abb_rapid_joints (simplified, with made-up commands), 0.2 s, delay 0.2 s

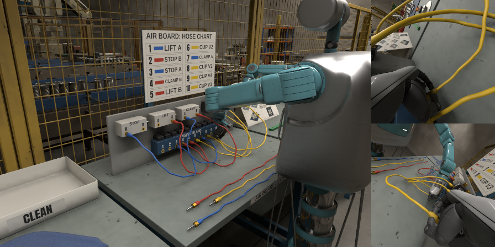R joints 85 43 -82 60 119 -78 -79, 546 -271 174, 2 0 -100, 0 100 0, 1, tips 19 35 106, 19 58 107, 7 45 63. L joints 78 2 -103 60 71 -39 -22, 554 -51 32, 33 22 -92, -16 97 18, 1, tips 17 -36 105, 19 -59 107, 7 -45 62. Torso joints 379. Base. Camera -261 985 541, 68 -67 -30, -70 -71 0
T_ROB_R: MoveAbsJ [85.1,43.3,-82.5,60.1,119.4,-77.6,-78.8], v10, fine, tool0;
T_ROB_R: g_MoveTo 1.4;
T_ROB_R: Set_thumb [19.2,35.0,105.6];
T_ROB_R: Set_index [19.5,57.5,106.7];
T_ROB_R: Set_middle [6.6,45.2,62.9];
T_ROB_L: MoveAbsJ [78.3,2.3,-102.6,60.5,71.0,-39.0,-21.9], v10, fine, tool0;
T_ROB_L: g_MoveTo 1.1;
T_ROB_L: Set_thumb [17.3,-35.9,105.4];
T_ROB_L: Set_index [19.3,-58.5,107.2];
T_ROB_L: Set_middle [6.7,-45.5,62.5];
Set_torso [379.0];
Set_base [0.0,0.0,0.0];

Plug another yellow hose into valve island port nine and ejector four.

T_ROB_R: MoveAbsJ [85.4,42.7,-82.4,59.3,119.4,-78.1,-78.8], v20, fine, tool0;
T_ROB_R: g_MoveTo 0.0;
T_ROB_R: Set_thumb [21.3,47.0,99.6];
T_ROB_R: Set_index [20.8,47.7,102.8];
T_ROB_R: Set_middle [6.6,45.3,63.0];
T_ROB_L: MoveAbsJ [79.2,3.5,-101.9,62.1,73.5,-39.1,-27.6], v40, fine, tool0;
T_ROB_L: g_MoveTo 0.0;
T_ROB_L: Set_thumb [19.3,-47.9,99.5];
T_ROB_L: Set_index [21.3,-45.7,100.6];
T_ROB_L: Set_middle [6.8,-45.5,62.4];
